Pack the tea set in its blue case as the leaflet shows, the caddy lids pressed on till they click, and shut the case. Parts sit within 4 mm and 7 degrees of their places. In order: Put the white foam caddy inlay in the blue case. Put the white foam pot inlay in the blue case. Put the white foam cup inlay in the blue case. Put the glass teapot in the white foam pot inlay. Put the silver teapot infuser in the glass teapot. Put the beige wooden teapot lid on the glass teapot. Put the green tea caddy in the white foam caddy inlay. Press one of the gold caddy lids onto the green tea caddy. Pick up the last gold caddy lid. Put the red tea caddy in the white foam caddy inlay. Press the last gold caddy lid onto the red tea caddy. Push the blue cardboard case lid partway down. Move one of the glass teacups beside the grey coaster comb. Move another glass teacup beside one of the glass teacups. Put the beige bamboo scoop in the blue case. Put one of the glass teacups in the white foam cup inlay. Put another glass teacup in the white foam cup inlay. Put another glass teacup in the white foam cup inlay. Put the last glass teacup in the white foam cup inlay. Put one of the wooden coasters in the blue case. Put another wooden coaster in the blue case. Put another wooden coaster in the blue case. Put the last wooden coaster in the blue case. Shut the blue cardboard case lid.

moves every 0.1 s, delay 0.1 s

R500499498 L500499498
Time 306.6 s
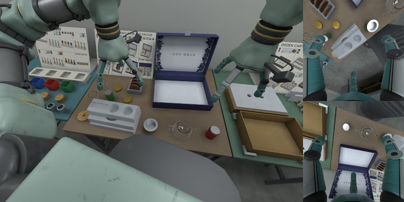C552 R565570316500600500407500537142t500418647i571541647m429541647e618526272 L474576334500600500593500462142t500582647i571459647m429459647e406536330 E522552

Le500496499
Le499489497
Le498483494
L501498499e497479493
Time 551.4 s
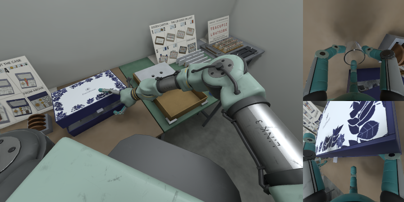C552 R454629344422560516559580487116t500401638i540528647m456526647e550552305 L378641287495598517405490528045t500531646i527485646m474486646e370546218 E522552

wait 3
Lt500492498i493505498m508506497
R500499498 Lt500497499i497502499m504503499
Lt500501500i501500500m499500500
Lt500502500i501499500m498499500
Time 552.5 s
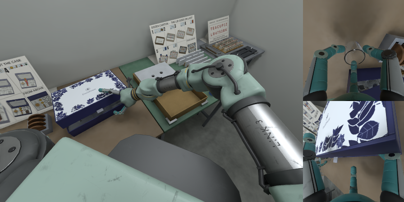C552 R454629344422560516559580487116t500401638i540528647m456526647e550552305 L378641287495598517405490528052t500535646i529484646m471485646e370545218 E522552

Lt500504500m496496500
Lm498498500
R501498499 Li501499500
hold
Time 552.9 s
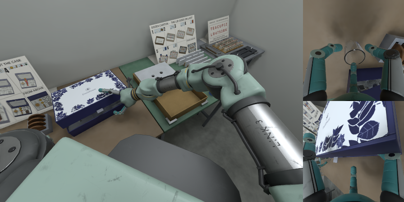C552 R454629344422560516559580487116t500401638i540528647m456526647e550552305 L378641287495598517405490528065t500541646i535480646m465480646e370545218 E522552

hold
L501488499
L501475499
L502460501
L503450505
L507448513
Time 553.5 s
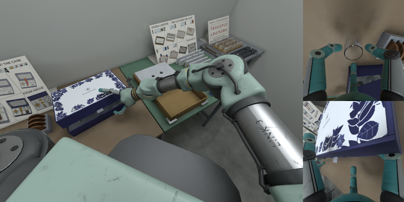C552 R454629344422560516559580487116t500401638i540528647m456526647e550552305 L378634287495598517405490528065t500541646i535480646m465480646e371541216 E522552

L510449522
L514454531
L516458536
L517461539
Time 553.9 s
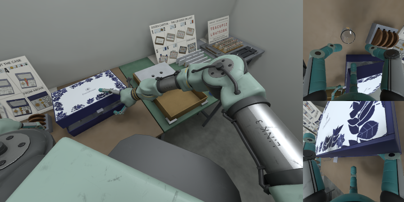C552 R454629344422560516559580487116t500401638i540528647m456526647e550552305 L380617294495598516405490528065t500541646i535480646m465480646e372531220 E522552

L518462541
L518467544500502500500e489497546
L518473547500504500500
L518483550500507500500
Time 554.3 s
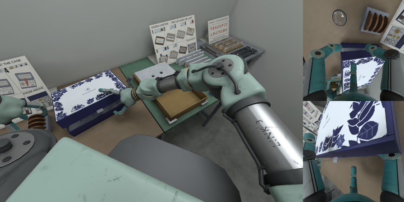C552 R454629344422560516559580487116t500401638i540528647m456526647e550552305 L386605307495599516405490529065t500541646i535480646m465480646e368527233 E522552

L517491553500509501500
L517497554500510501500
L517500555500511502500
L517501555500511502500
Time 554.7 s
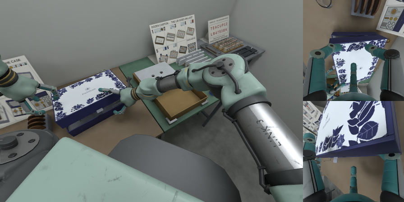C552 R454628344422560516559580487116t500401638i540528647m456526647e550552304 L392600325495599516408490538065t500541646i535480646m465480646e366528253 E522552

L517502555500511502500
L517502555500511501500
L517502555500511501500
L517502555500511501500
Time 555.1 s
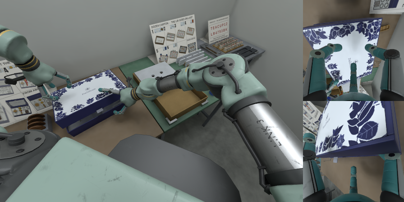C552 R454628343422560516559580487116t500401638i540528647m456526647e550552304 L397601344496599516414488549065t500541646i535480646m465480646e366535273 E522552

L518502555500511502500
L518502555500511502500e522549558
L518502554500511502500
L517501554500511502500e533540556
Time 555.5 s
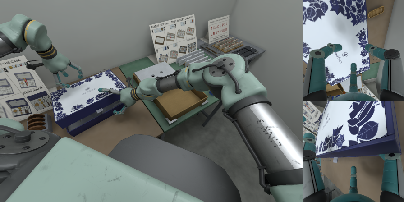C552 R454628343422560516559580487116t500401638i540528647m456526647e550552304 L403603363496599515421488560065t500541646i535480646m465480646e371549292 E522552

L517501554500511502500
L517501555500511502500
L517501555500511502500
L516503555500511502500e545504547
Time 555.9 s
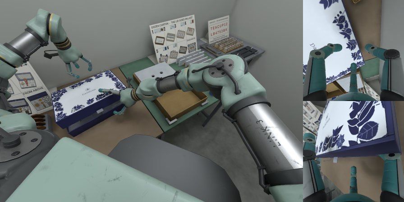C552 R454629343422560516559580487116t500401638i540528647m456526647e550552304 L408604382497599515430487570065t500541646i535480646m465480646e383561309 E522552

L515505554500511502500
L515510553501509502500e549493542
L514517550501506502500
L512527545
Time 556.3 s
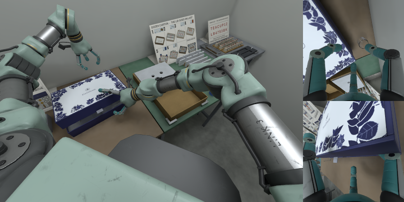C552 R454629343422560516559580487116t500401638i540528647m456526647e550552304 L414607401498599514439487578065t500541646i535480646m465480646e398561325 E522552

L509535538
L506541526
L504541515
L501535505
